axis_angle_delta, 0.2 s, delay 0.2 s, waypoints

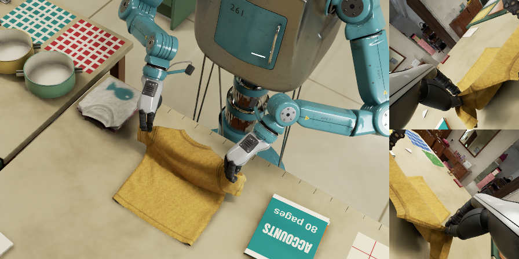R 459 -97 910, 12 3 -99, 96 26 12, 0, tips 16 40 125, 22 51 126, 8 50 125. L 458 170 909, 12 -3 -99, -96 25 -12, 0, tips 16 -41 125, 22 -52 126, 3 -47 123. Base. Camera 1328 477 2166, -57 -29 -77, -54 84 9

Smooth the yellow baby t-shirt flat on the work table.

right position: -4.4 -0.5 -2.0; rotation: 0.28 -0.96 -0.02 1.4; thumb: 0.3 3.6 -1.8; index: -0.4 -2.3 -1.1; middle: -0.3 -1.0 -0.6
left position: -4.4 -0.5 -2.0; rotation: -0.27 -0.96 -0.02 2.4; gripper: 0.1; thumb: 0.4 -3.4 -1.7; index: -0.4 2.4 -1.2; middle: 0.2 0.6 -0.3
base: 0.0 0.0 0.0
